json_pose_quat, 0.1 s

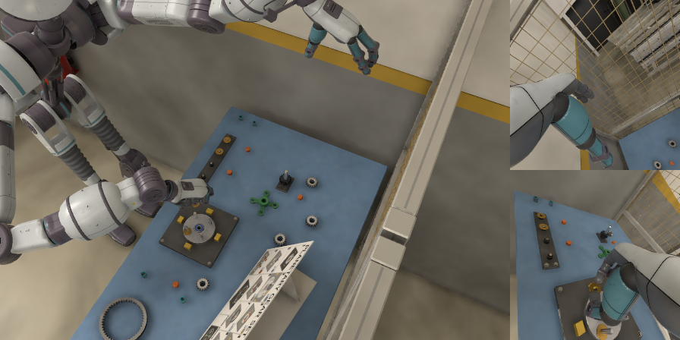R 656 -81 78, 1 1 -100, 60 80 1, 10, tips 24 35 134, 26 77 136, 9 55 79. L 952 189 669, 7 17 -98, -98 -15 -10, 119, tips 21 14 152, 30 -130 154, 6 -130 154. Camera 1253 -597 1458, -31 45 -84, 83 56 -1
{"right": {"position": [0.656, -0.081, 0.078], "rotation": [0.001, 0.318, 0.948, 0.006], "gripper": 0.010, "thumb": [0.024, 0.035, 0.134], "index": [0.026, 0.077, 0.136], "middle": [0.009, 0.055, 0.079]}, "left": {"position": [0.952, 0.189, 0.669], "rotation": [0.089, -0.757, 0.647, 0.027], "gripper": 0.119, "thumb": [0.021, 0.014, 0.152], "index": [0.030, -0.130, 0.154], "middle": [0.006, -0.130, 0.154]}}

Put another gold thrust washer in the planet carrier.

{"right": {"position": [0.668, -0.101, 0.077], "rotation": [0.001, 0.326, 0.945, 0.006], "gripper": 0.000, "thumb": [0.024, 0.042, 0.131], "index": [0.027, 0.070, 0.133]}, "left": {"position": [0.952, 0.189, 0.668], "rotation": [0.089, -0.757, 0.647, 0.028]}}
